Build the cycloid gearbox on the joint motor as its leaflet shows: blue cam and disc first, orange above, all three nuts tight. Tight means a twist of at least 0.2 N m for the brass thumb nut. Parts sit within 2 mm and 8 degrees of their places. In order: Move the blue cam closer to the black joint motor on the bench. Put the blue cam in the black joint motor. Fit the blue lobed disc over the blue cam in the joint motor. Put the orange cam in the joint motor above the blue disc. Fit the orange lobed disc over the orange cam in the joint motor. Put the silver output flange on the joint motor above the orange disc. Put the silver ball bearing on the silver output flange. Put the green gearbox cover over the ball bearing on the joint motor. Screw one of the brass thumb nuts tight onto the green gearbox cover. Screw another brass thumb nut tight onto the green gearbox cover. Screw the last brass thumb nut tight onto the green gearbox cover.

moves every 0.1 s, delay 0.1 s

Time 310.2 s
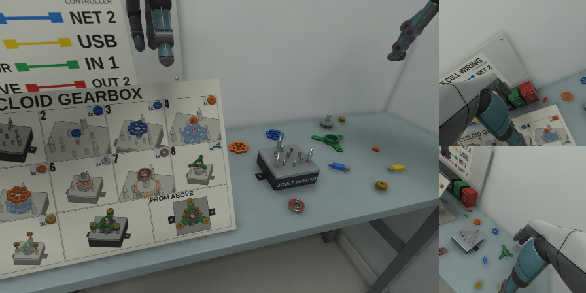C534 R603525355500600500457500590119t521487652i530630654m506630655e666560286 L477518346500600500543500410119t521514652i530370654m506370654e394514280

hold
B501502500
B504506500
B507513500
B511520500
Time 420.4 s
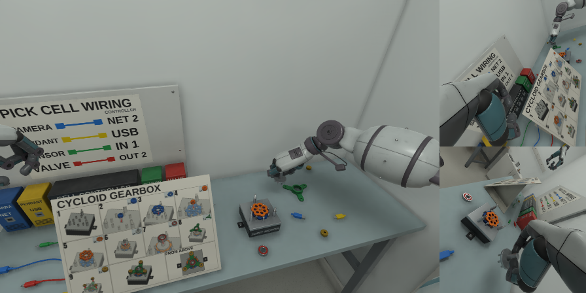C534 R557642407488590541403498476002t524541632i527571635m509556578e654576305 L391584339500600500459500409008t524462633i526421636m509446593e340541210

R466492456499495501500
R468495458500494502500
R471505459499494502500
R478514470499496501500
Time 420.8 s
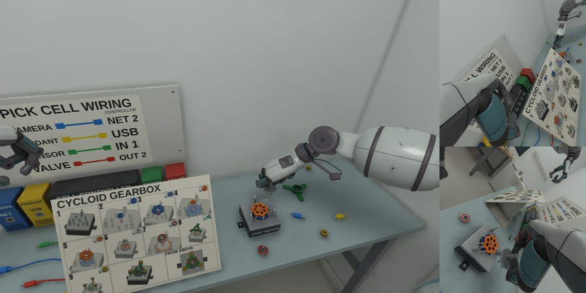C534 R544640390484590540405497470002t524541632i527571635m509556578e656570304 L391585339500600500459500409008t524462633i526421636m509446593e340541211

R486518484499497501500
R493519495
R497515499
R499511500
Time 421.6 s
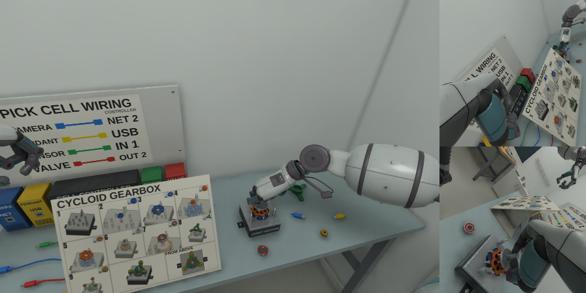C534 R538650383482591538406495466002t524541632i527571635m509556578e655578304 L391584339500600500459500409008t524462633i526421636m509446593e340541210

hold
R501500500500504500500
R501499500499508501500
R501499500499509501500
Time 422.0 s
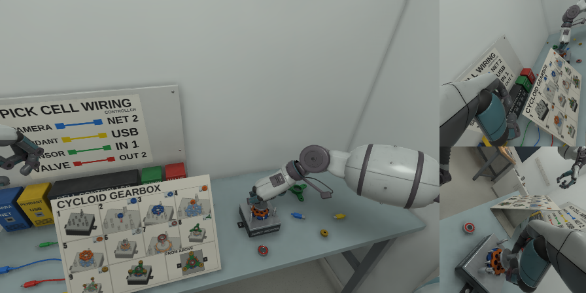C534 R539650383483591539405495470002t524541632i527571635m509556578e655576303 L391585339500600500459500409008t524462633i526421636m509446593e340541210

R500499501499507501500
hold
hold
R500500500
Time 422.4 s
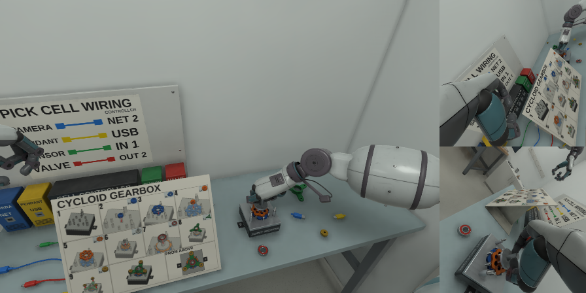C534 R539650384485591539403494478002t524541632i527571635m509556578e656574303 L391585339500600500459500409008t524462633i526421636m509446593e340541210

hold
hold
R500500500
R500501500500500501500
R500503501
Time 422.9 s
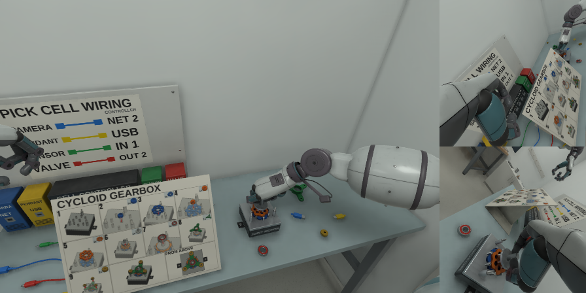C534 R539650384485591539403493477002t524541632i527571635m509556578e656574303 L391585339500600500459500409008t524462633i526421636m509446593e340541210

R500505501
R500505500
R500505500
R500504500
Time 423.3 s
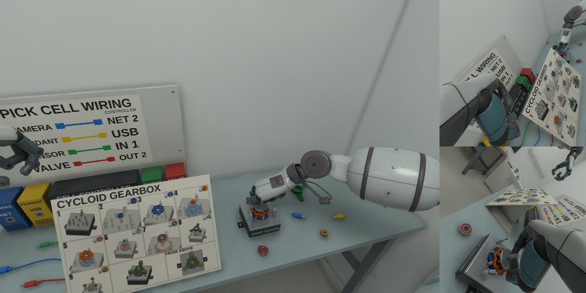C534 R539652384485591539403493477002t524541632i527571635m509556578e656576303 L391585339500600500459500409008t524462633i526421636m509446593e340541210

R500503499
R500502499t502507498
R500502499
R500503499
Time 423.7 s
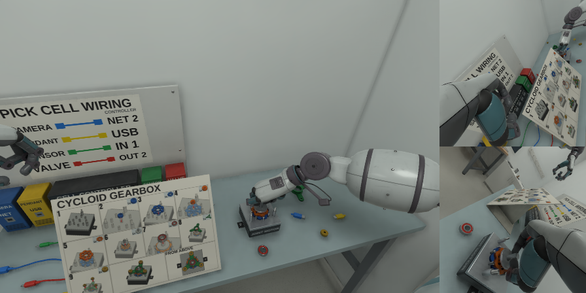C534 R539653383484591539403493477002t524541633i527571635m509556578e655576303 L391585339500600500459500409008t524462633i526421636m509446593e340541210

R501503499
R501503499
R500503500
R499503500
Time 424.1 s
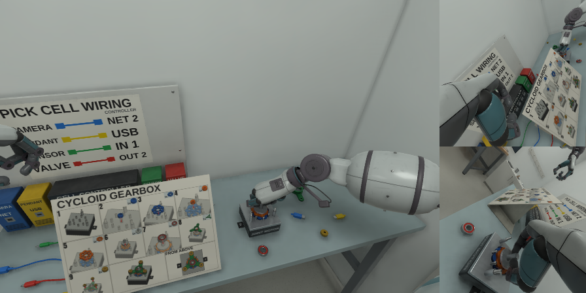C534 R539654383484591539403493477002t524541633i527571635m509556578e655577303 L391585339500600500459500409008t524462633i526421636m509446593e340541210

R500503500
hold
R500501500
hold
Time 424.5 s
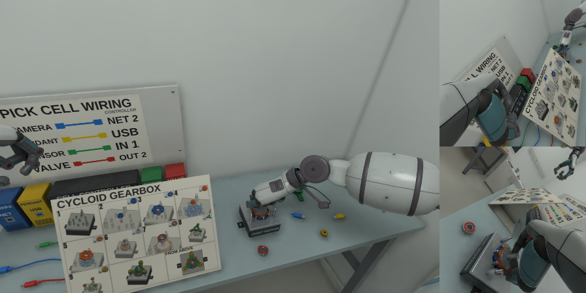C534 R539655383484591539403493477002t524541633i527571635m509556578e655577302 L391585339500600500459500409008t524462633i526421636m509446593e340541210

hold
Rt502506498i501494497
Rt500502499i500498499
R500499501t500499500i500501500
hold
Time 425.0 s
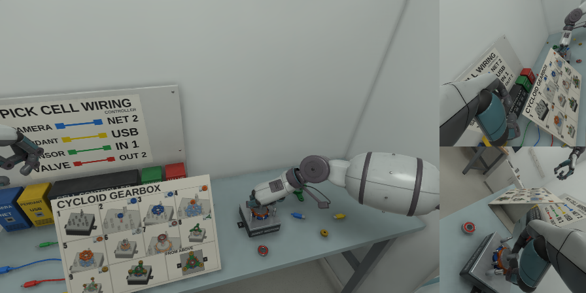C534 R539655383485591539403493477003t524541633i527571635m509556578e655578303 L391585339500600500459500409008t524462633i526421636m509446593e340541210

Rt500499500i500501500
Rt500499500
Rt500497500i499503500
Rt500493500i499509499m500499504
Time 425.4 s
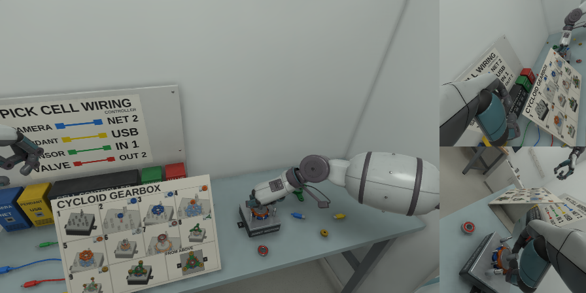C534 R539655384485591539403493477005t524539633i527573635m509556578e655578303 L391585339500600500459500409008t524462633i526421636m509446593e340541210

Rm500498509
Rt500497500i499506500m500498509
Rt500501500m500499509
Rm500500506
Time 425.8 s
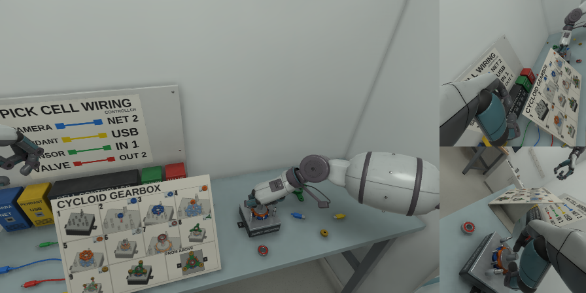C534 R539655384485591539403493477014t524533633i526582635m509554587e655578303 L391585339500600500459500409008t524462633i526421636m509446593e340541210

R500499500
R500498500m500501502
R500495500
R500491500
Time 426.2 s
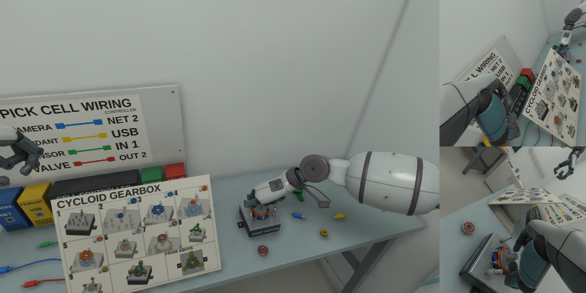C534 R539655383485591539403493477013t524535633i526582635m509554592e655577303 L391585339500600500459500409008t524462633i526421636m509446593e340541210

R500488500
R500487500
R500488500
R500491500
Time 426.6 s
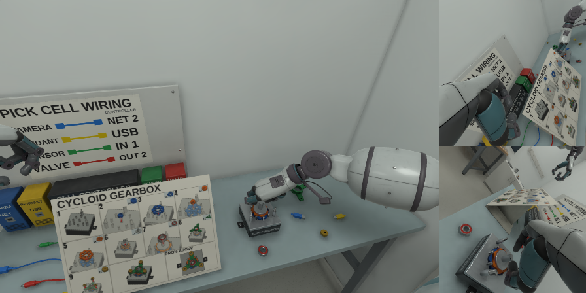C534 R539650384485591539403493478013t524535633i526582635m509555592e656574303 L391585339500600500459500409008t524462633i526421636m509446593e340541210

R501494499
hold
R500499500
hold
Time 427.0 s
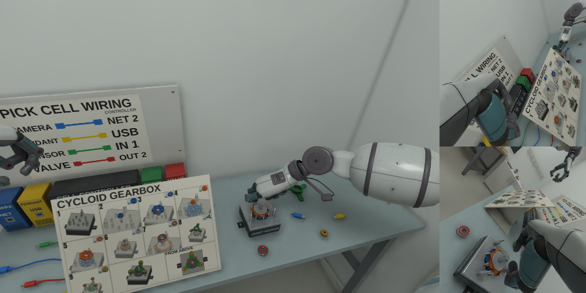C534 R539648383485591539403493477013t524535633i526582635m509555592e656572303 L391585339500600500459500409008t524462633i526421636m509446593e340541210

hold
R502495490498502499500t500498500i500502500
R504491478494505498500t500494500i499505500
R507491460490508496500t500491501i499509500
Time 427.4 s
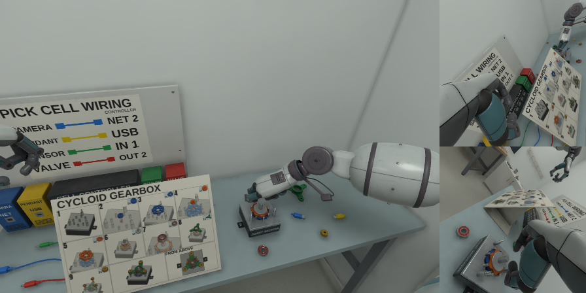C534 R539647381486592537402494480015t524534633i526583635m509555592e658566302 L391585339500600500459500409008t524462633i526421636m509446593e340541210

R510498447486511496500t500492502i499508500
R512509442484513496500t500495500
R512519447483513497500
R509531464484511498500
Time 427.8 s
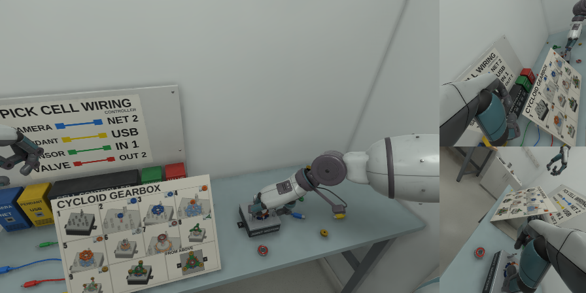C534 R544648360496598520400497497028t524525634i525592635m509555592e659544302 L391584339500600500459500409008t524462633i526421636m509446593e340541211

R506536482487509498500
R502533495490506499500
R500524500493505500500
R499516501495503500500
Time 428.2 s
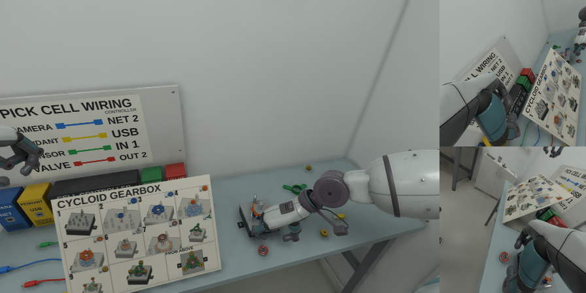C534 R546661351500600504400499509028t524525633i524592635m509555592e659556301 L391585339500600500459500409008t524462633i526421636m509446593e340541210

R499511499497502499500
R499506499
hold
hold
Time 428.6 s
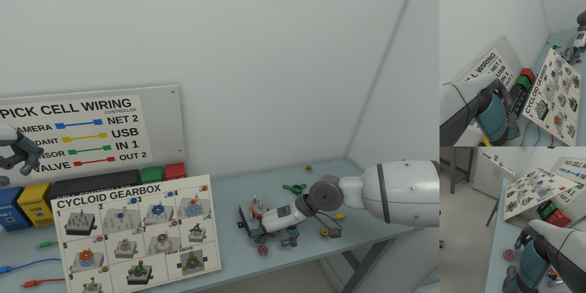C534 R546665351500600500401500511028t524525633i524592635m509555592e660561301 L391584339500600500459500409008t524462633i526421636m509446593e340541210

hold
R493506502
R486513503
R483518502
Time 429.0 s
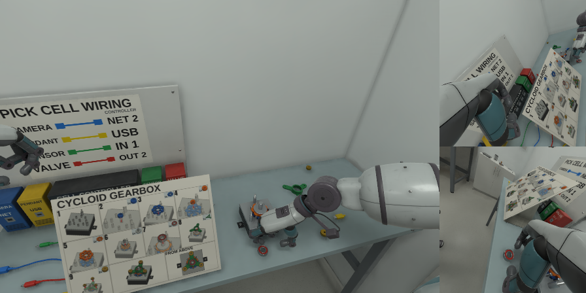C534 R543667352500600500401500511028t524525633i524592635m509555592e659568301 L391585339500600500459500409008t524462633i526421636m509446593e340541211

R485518503
R489516501
R494514500
R498509500
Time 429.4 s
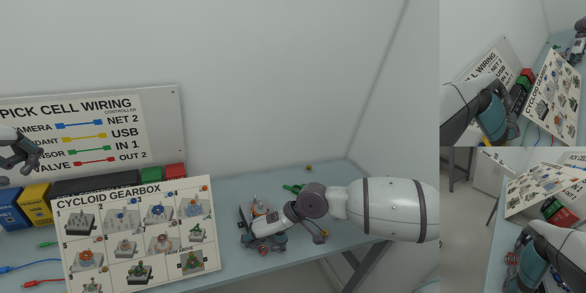C534 R539674352500600500401500511028t524525633i524592635m509555592e656580300 L391585339500600500459500409008t524462633i526421636m509446593e340541210

R500507500
R500505500
R500503500
R500501500
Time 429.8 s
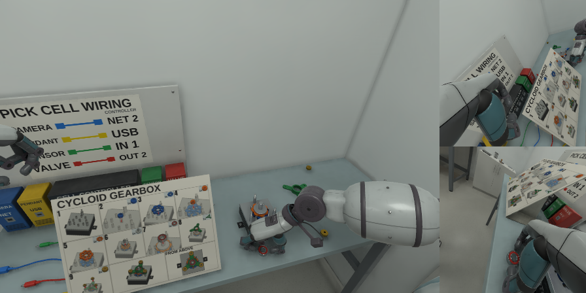C534 R539676352500600500401500511028t524525633i524592635m509555592e656582299 L391585339500600500459500409008t524462633i526421636m509446593e340541210

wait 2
Rt500503500i500496500
Rt500505500i501495500
Ri501495500
Rt500504500i501495500
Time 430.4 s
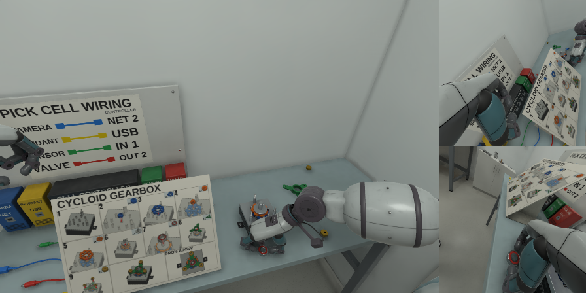C534 R539676352500600500401500511023t524528633i525588635m509555592e656582299 L391585339500600500459500409008t524462633i526421636m509446593e340541210

Ri500495500
Rt500502500i500495500
Rt500502500i500498500
Rt500500499i500498499
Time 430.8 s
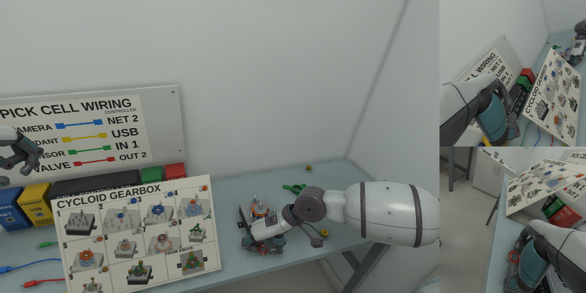C534 R539676352500600500401500511018t524531633i526583636m509555592e656582299 L391585339500600500459500409008t524462633i526421636m509446593e340541210

Rt501503499i501496498m500500496
Rt501506498i501493497
Rm500500496
Rt500508498i501492498m500500496
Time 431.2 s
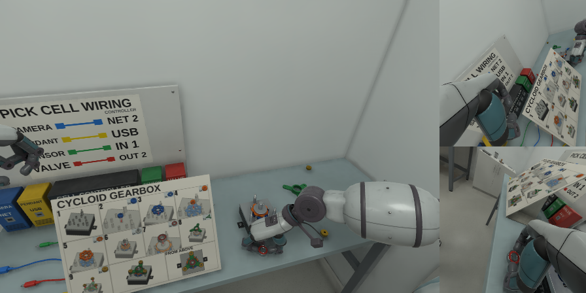C534 R539676352500600500401500511016t525532633i526582635m509555589e656582299 L391585339500600500459500409008t524462633i526421636m509446593e340541210

Rm500500496
Rm500500496
Rm500500496
R500496500
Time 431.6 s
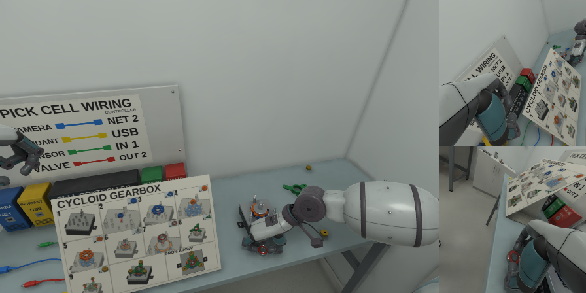C534 R539676353500600500401500511015t524533633i526582635m509555584e656582300 L391585339500600500459500409008t524462633i526421636m509446593e340541210

R500488499m500500496
R499477499500503500500
R498466498499509499500
R498456501499515498500m500501498
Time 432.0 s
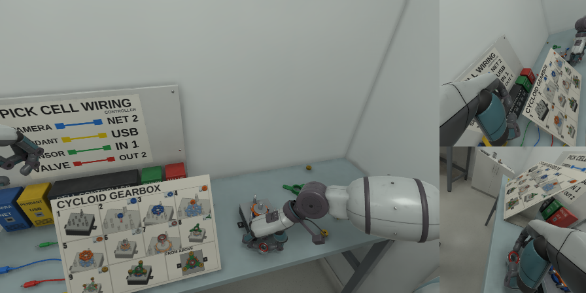C534 R538668352501600500401501517015t524533634i526581635m509555580e657574300 L391584339500600500459500409008t524462633i526421636m509446593e340541210

R499449506499519497500
R501451519499522497500
R502459537499523497500
R504471550499523498500
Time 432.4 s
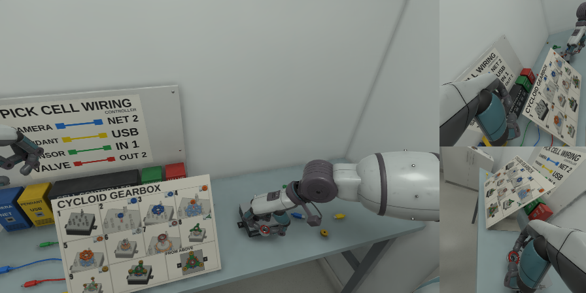C534 R539649360505600498411505544015t524533634i526581635m509556578e659563302 L391585339500600500459500409008t524462633i526421636m509446593e340541211

R504481557498522498500
R504491552498519498500e485544510
R502501540499514498500e484537511
R500508524500510498500
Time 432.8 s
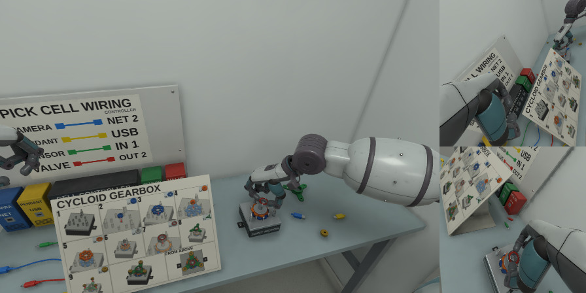C534 R540644379506600493426509566015t524533634i526581635m509556578e653578305 L391585339500600500459500409008t524462633i526421636m509446593e340541210

R499512511501506498500
R500512504501504499500
R500510500
R500507499
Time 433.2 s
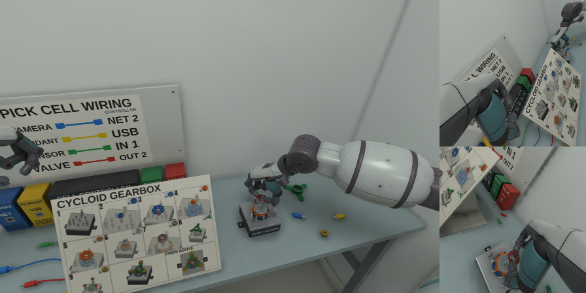C534 R540648382506600493431510571015t524533634i526581635m509556578e651584306 L391584339500600500459500409008t524462633i526421636m509446593e340541210

hold
hold
R500500500500500499500
hold
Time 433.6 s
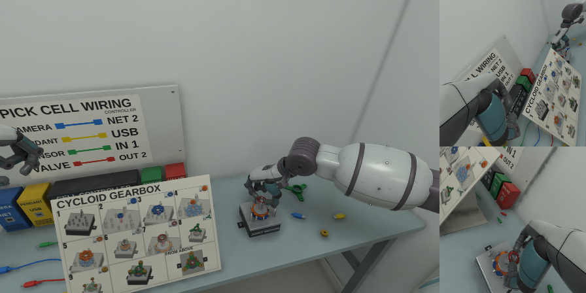C534 R540649382507600493431510571015t524533634i526581635m509556578e651584306 L391584339500600500459500409008t524462633i526421636m509446593e340541210

hold
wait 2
R499501499500500501500
R499502499
R499505500
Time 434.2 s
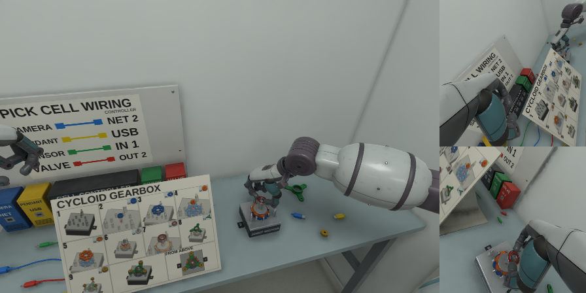C534 R540649382507600493431510571015t524533634i526581635m509556578e651584306 L391584339500600500459500409008t524462633i526421636m509446593e340541210

R500506501
R500507500
R499506500t501509496i501491497
R499506500
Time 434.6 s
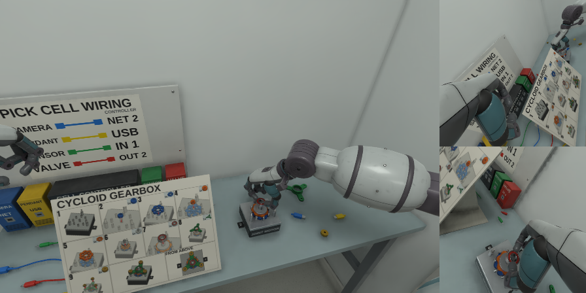C534 R540651382507600493430510571015t524533634i526581635m509556578e651586306 L391584339500600500459500409008t524462633i526421636m509446593e340541210

R500506500
R501506500
R500506500
R500506500
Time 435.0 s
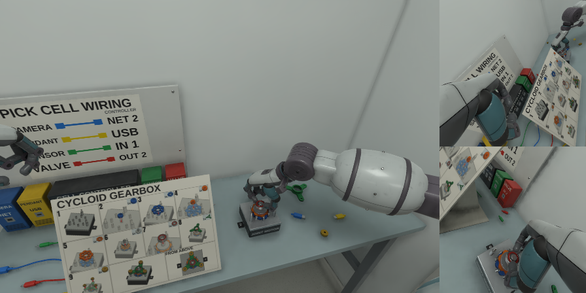C534 R540654382506600493431509571014t524534633i526581636m509556578e650587306 L391584339500600500459500409008t524462633i526421636m509446593e340541210

R500506500
R500505500
R500506500
R500507500
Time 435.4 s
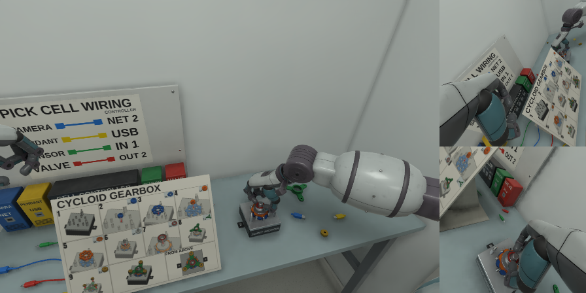C534 R540656382507600493431510571015t524533634i526581636m509556578e650588305 L391584339500600500459500409008t524462633i526421636m509446593e340541210

R500505500
R500500500
hold
hold
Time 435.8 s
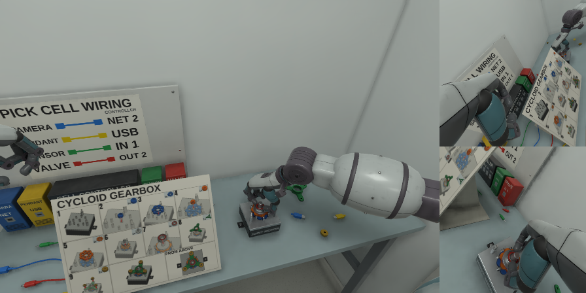C534 R540657382506600493431509571015t525533634i526581636m509556578e650588305 L391584339500600500459500409008t524462633i526421636m509446593e340541210

hold
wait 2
Rt500508497
Rt500503499i501496499
R500500500t500499500i500501500
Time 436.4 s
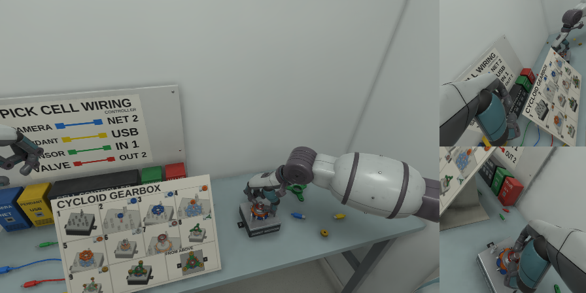C534 R540657382506600493431509571015t524533634i526581636m509556578e650588305 L391584339500600500459500409008t524462633i526421636m509446593e340541210

hold
Rt500499500
Rt500499500i499502500
Rt500498500i499503500
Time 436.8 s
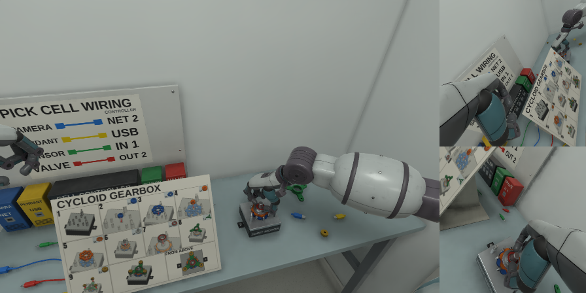C534 R540657382507600493431510571016t524532634i526582636m509556578e650588305 L391584339500600500459500409008t524462633i526421636m509446593e340541210

Rt500494500i499507500m500499502
Rt500494500i499507499m500499507
Rt500497499
Rm500500507
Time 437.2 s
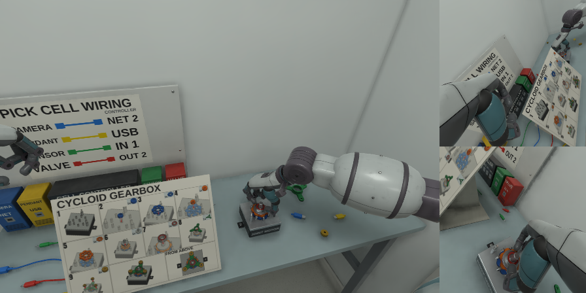C534 R540657382507600493431510571025t524526634i525589635m509555583e650588305 L391584339500600500459500409008t524462633i526421636m509446593e340541210

Rm500500507
Rm500500507
hold
R499500500i500499500
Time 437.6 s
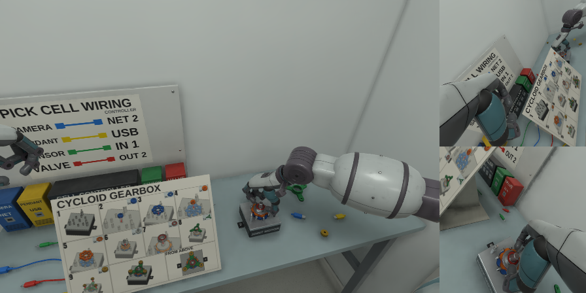C534 R540657382507600493431510571025t524527633i525590635m509555591e650588305 L391584339500600500459500409008t524462633i526421636m509446593e340541210

R499498500
R500497500
R500493500
R500489500
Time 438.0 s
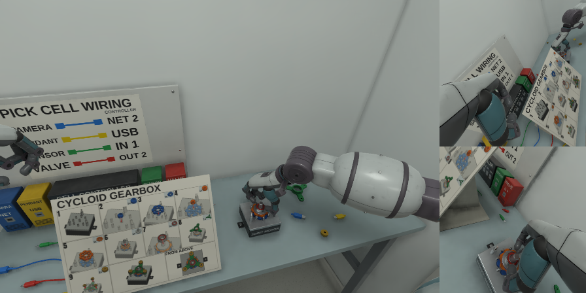C534 R540656382507600493431510571025t524527633i525589635m509555592e650588305 L391584339500600500459500409008t524462633i526421636m509446593e340541210

R500486501
R500487501
R500489501
R500492500
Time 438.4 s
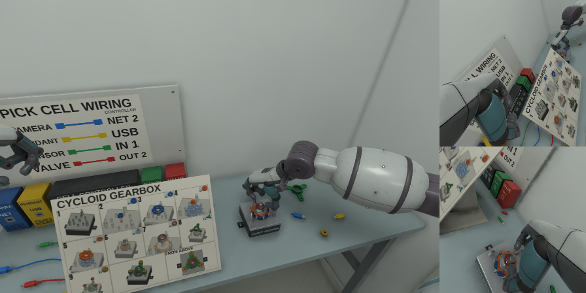C534 R540651382507600493431509571025t524527633i525589635m509555592e651585306 L391584339500600500459500409008t524462633i526421636m509446593e340541210

R500495500
hold
hold
hold
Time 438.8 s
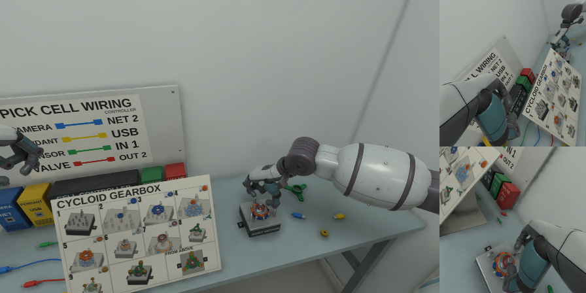C534 R540649382507600493431510571025t524527633i525589635m509555592e651585306 L391584339500600500459500409008t524462633i526421636m509446593e340541210

R505491503500501500500t500497500i500503500
R513484508500502500500t499494506i499506505
R529487520501503501500t498494506i498507506
R543500529502504502500
R551510535502505502500t498498502i499501502
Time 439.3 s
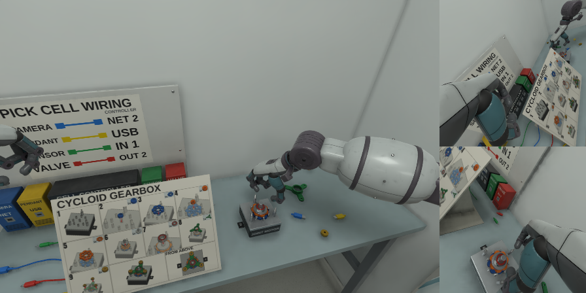C534 R548644388506600494433508573034t523521638i523596640m509555592e655575305 L391584339500600500459500409008t524462633i526421636m509446593e340541210

R552515536502504502500
R552517536502504502500t500500501
R552518536502505501500t501500500
R550518537502505501500
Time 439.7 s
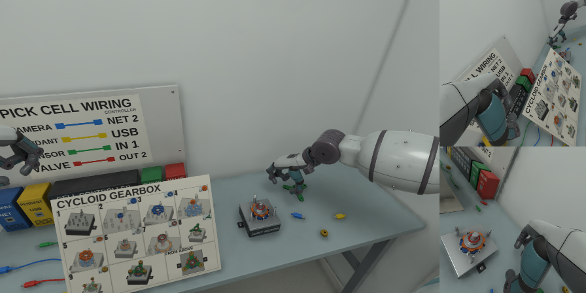C534 R568650402502600496437505578035t522520640i523596641m509555592e658567302 L391584339500600500459500409008t524462633i526421636m509446593e340541210

R547517536503505501500t501500500
R540515531503504501500
R533513525502503500500
R524510518501502500500
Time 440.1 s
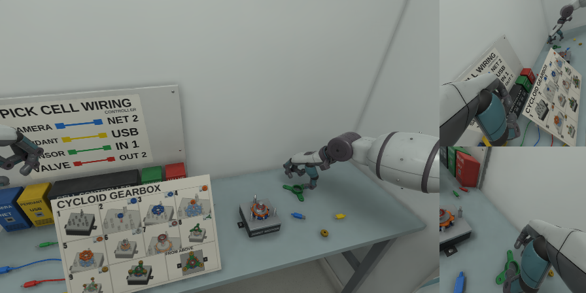C534 R586657416500600499442501581035t523520640i523596641m509555592e657572302 L391584339500600500459500409008t524462633i526421636m509446593e340541210

R518507513501502500500
R512503508
R508501505501501500500
R504501503
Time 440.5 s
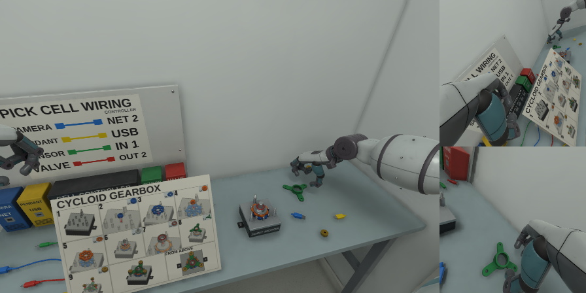C534 R593659421500600499443500582035t523520640i523596641m509555592e656574303 L391584339500600500459500409008t524462633i526421636m509446593e340541210

hold
hold
hold
R495508500
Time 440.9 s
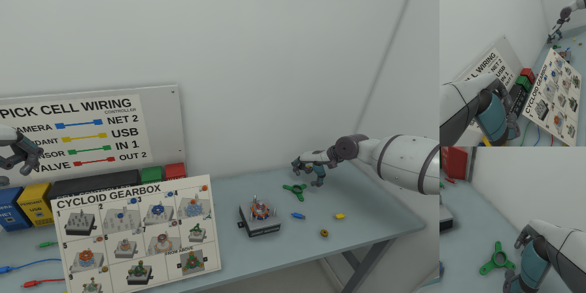C534 R594660422500600500444500583035t523520640i523596641m509555592e656575303 L391584339500600500459500409008t524462633i526421636m509446593e340541210

R490516500
R488523499
R490523500500499499500
R492521499
